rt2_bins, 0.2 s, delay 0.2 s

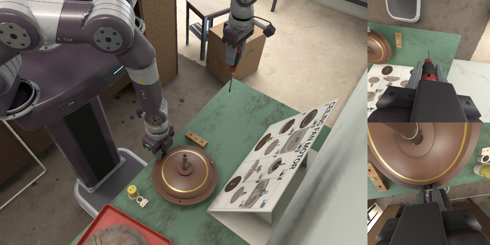R 316 43 56, -1 0 -100, 1 -100 0, 20. L 361 370 271, 0 0 -100, 5 100 0, 33. Base. Camera 679 -282 865, -38 47 -80, 78 63 0

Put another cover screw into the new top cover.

0 127 127 134 128 128 128 202 128 128 128 128 128 128 192 128 128 128
